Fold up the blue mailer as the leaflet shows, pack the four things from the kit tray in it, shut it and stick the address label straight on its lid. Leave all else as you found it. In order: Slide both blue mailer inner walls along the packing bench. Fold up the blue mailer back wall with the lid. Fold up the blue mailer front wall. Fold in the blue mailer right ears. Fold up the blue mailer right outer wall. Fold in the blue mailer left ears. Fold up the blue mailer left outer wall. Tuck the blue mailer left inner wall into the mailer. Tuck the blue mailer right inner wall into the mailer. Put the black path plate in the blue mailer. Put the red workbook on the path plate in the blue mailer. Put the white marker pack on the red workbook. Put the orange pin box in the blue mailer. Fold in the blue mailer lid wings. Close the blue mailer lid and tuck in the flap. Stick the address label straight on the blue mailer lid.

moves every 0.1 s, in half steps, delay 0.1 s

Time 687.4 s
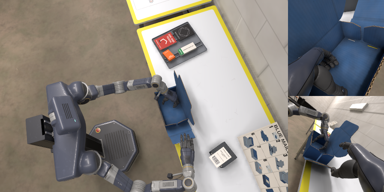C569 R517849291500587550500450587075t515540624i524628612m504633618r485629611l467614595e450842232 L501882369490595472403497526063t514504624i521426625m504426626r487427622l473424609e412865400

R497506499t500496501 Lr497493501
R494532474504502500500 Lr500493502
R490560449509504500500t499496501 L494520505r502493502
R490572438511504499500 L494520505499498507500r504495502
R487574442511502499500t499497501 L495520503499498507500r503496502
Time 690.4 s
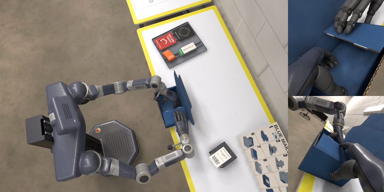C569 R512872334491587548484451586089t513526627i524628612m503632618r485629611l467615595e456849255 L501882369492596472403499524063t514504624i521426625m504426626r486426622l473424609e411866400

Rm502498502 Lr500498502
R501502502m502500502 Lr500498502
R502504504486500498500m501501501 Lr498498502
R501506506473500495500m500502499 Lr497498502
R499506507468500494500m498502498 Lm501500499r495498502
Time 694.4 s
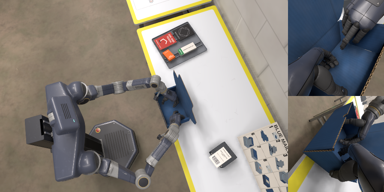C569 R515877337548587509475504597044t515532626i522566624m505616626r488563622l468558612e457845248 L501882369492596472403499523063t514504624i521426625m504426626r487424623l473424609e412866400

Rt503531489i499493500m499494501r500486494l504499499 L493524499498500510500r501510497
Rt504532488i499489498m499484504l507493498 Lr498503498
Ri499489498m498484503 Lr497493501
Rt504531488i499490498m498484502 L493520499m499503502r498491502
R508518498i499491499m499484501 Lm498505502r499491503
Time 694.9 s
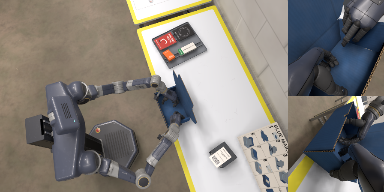C569 R515877338548587508474505596037t515532626i522567625m504602629r486562621l471556611e457845248 L501882370491595471403498523063t514504624i521426625m504425624r488433619l473424609e411866400

Rm501484500 Lm498507502r499488503
Ri500492499m501484499 Lr499487502
R509518500501504502500t504531488m501484498 Lm499508501r499485502
Ri500492499m501485497 Lm500507500r499487501
Ri499492500m501485496 Lm501507499r499491501
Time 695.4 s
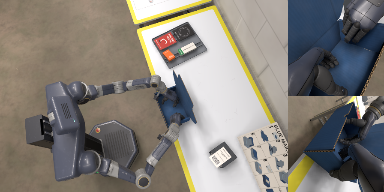C569 R515877338549587508474505596025t515532626i522567626m504577629r486562621l471556612e457844248 L501882370492595471403499523063t514504624i521426625m503426626r487423621l473424609e411866400

R508518498m500485495 Lm502505498r499496502
Lm502500498r498502502
Rt505531488m500486494 Lm501495499r498507502
R508514498i500493499m501486494 Lm500494501
R505508497t505532488 Lm499496501
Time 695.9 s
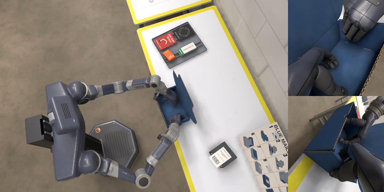C569 R515877338549587508474505596019t515532626i521567627m504565626r486561621l471556611e457845248 L501882370492596472403499523061t514504624i521426625m505430624r488421622l473424609e411866400

R503500496 Lr498505502
R502494495t504532488
R500492496t503532488i499493499m500488495
hold
Rt504530488
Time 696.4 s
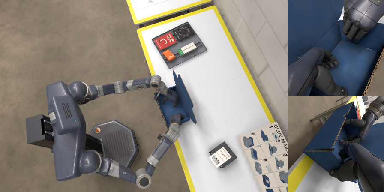C569 R515877337548588507474506596016t516533626i522565627m504563626r486560620l471556611e457844248 L502882370492596472403499524063t514504624i521426625m504426625r488425622l473424609e411866400

Rt503530488
Rt502530488 Lr498502501
Rt501529488i500495500
Rt500529488m500492496l503494498
hold
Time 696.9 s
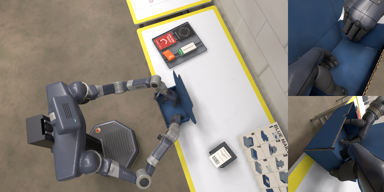C569 R515877337548587507474506596013t516535626i521563627m504561625r487559620l472556611e457844248 L502882370492596472403499524063t514504624i521426625m504426625r488425622l473424609e411866400

hold
hold
hold
hold
hold
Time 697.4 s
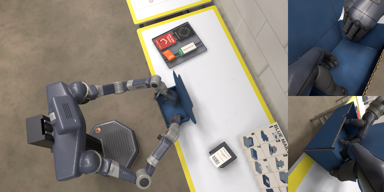C569 R515877337548588507474506596012t516535626i522562628m504561624r487559620l472556611e457844248 L502882370492596472403499524063t514504624i521426625m504426625r488424622l473424609e411866400

hold
Rt526547476i503550493m499564499r496557499l488539495
Rt535556468i505583466m500610445r492602449l492571470
Rt532556460i505579456m503593452r498590450l498569456
Rt511546457i502538467m503531474r502530475l500533471
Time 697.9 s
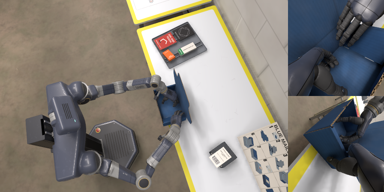C569 R516876335549587507476506597059t550565613i525628611m503651604r480642600l463611597e457844247 L501882370491596473403498523062t514504624i521426625m504427624r487435620l473424609e411866400

Rt496534466i501506492m501494510r502494508l500507490 Lm500496502
Rt484524480m499490515r500490515l497499501 Lm499492503
Rt480519489i501497504m499494508r499494508l497500500 Lm499491503
Rt477517494i501498503l495497503 Lm499489503
Rt475518493i501497503l498496504 Lm500488503
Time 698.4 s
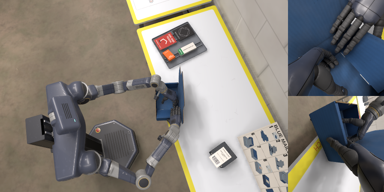C569 R516876336550586508473507596048t574587583i526647593m504654601r482646596l463628579e457844247 L501882371491596472403497522062t514504624i521426625m503428624r487435620l472424609e411866401

Rt472520491l498496505 Lm501488503
Rt475520490i502498502l497497503 Lm502488503
Rt473520491i503497503l496497503 Lm502490503
Rt471519492i504497503l497497503 Lm501492503
Rt467519494l498497504 Lm499495502
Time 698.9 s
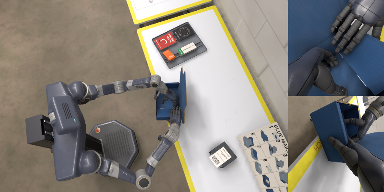C569 R516876336550586508473507596044t573590580i525645594m504654601r482645598l460625582e457844247 L501882371491596472403498522064t514504624i521426625m505423625r487433621l472424609e411866401

Rt466518494i504498502 Lm497498502
Rt465519492i505499502l499497504 Lm496502502
Rt463521490l500496505 Lm497505501
Rt467520488i505498503l500496505 Lm498507501
Rt466520488i505496505 Lm500509500
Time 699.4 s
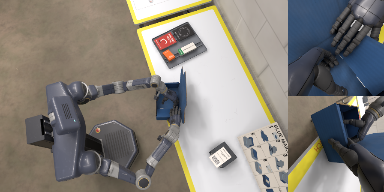C569 R515876336549587508473506596045t568590585i525646594m504654601r482645598l459623585e457844247 L501882370492596472403498523064t514504624i521426625m502424626r486432621l472424609e411866400

Rt458520489i505495506 Lm502509499
Rt459520488i505495506 Lm503509498
Rt459520488i505495505l500497503 Lm504504498
Rt459519487i506496504l500499501 Lm501496500
Rt458519487 Lm499493501
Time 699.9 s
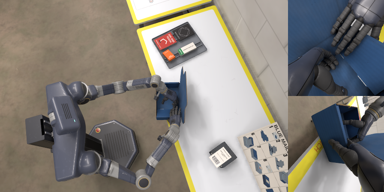C569 R515876336548587508472506596043t567590586i526642598m504654601r482645598l460621587e457844247 L501882370492596472403498523059t514504624i521426625m506434624r487431621l473424609e411866400

Rt462520487i506497503l500498502 Lm498494501
Rt461520486
Rt462519486 Lm500498500
Rt461520486l500499501
hold
Ri506498502l500499500
hold
Rt461520485l500501499
Ri505498502l499501498
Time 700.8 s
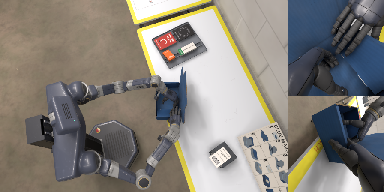C569 R515876336548587508472506596043t566590586i527642598m504654601r482645598l461621587e457844247 L501882370492596473403498523063t514504624i521426625m504426625r486431621l473424609e411866400

Rl499501499
Ri505498502
Rl500499501
Ri505498502l499500500
hold
Rl499500500
Ri505498502
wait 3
Ri504498503
hold
hold
Rt462520485l500501500
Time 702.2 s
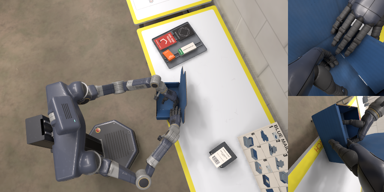C569 R515876336548587508472506596044t566590587i527645595m504654601r482645598l460622586e457844247 L501882370492596473403498523063t514504624i521426625m504426625r486430621l473424609e411866400

Rt461520485
Rl500501499
hold
R504508509503506501500t462520484
R509514509503504501500t461521484i504496505
